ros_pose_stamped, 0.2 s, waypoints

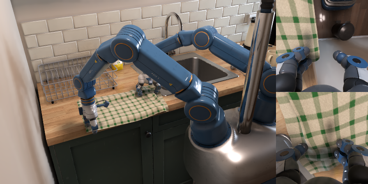R 516 164 934, 0 2 -100, 33 94 2, 62, tips 0 -43 116, 15 41 118, -15 42 117. L 339 526 937, -7 0 -100, -100 0 7, 51, tips 0 37 116, 16 -36 118, -15 -36 118. Camera -603 672 1604, 81 -33 -48, -39 -92 -5
right_pose: {position: {x: 0.5159, y: 0.1644, z: 0.9339}, orientation: {x: -0.167, y: -0.986, z: -0.011, w: 0.000}}
right_gripper: {position: 0.0624}
right_thumb: {thumb_x: 0.0000, thumb_y: -0.0434, thumb_z: 0.1158}
right_index: {index_x: 0.0152, index_y: 0.0413, index_z: 0.1178}
right_middle: {middle_x: -0.0153, middle_y: 0.0420, middle_z: 0.1174}
left_pose: {position: {x: 0.3392, y: 0.5258, z: 0.9369}, orientation: {x: 0.707, y: -0.706, z: -0.026, w: 0.025}}
left_gripper: {position: 0.0505}
left_thumb: {thumb_x: 0.0000, thumb_y: 0.0369, thumb_z: 0.1159}
left_index: {index_x: 0.0156, index_y: -0.0363, index_z: 0.1177}
left_middle: {middle_x: -0.0152, middle_y: -0.0361, middle_z: 0.1179}

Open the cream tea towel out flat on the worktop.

right_pose: {position: {x: 0.5161, y: 0.1646, z: 0.9336}, orientation: {x: -0.167, y: -0.986, z: -0.013, w: 0.000}}
right_gripper: {position: 0.0615}
right_thumb: {thumb_x: 0.0000, thumb_y: -0.0424, thumb_z: 0.1168}
right_index: {index_x: 0.0150, index_y: 0.0415, index_z: 0.1178}
right_middle: {middle_x: -0.0156, middle_y: 0.0413, middle_z: 0.1179}
left_pose: {position: {x: 0.3393, y: 0.5258, z: 0.9368}, orientation: {x: 0.707, y: -0.706, z: -0.026, w: 0.025}}
left_gripper: {position: 0.0504}
left_thumb: {thumb_x: 0.0000, thumb_y: 0.0370, thumb_z: 0.1158}
left_index: {index_x: 0.0161, index_y: -0.0369, index_z: 0.1172}
left_middle: {middle_x: -0.0152, middle_y: -0.0364, middle_z: 0.1180}
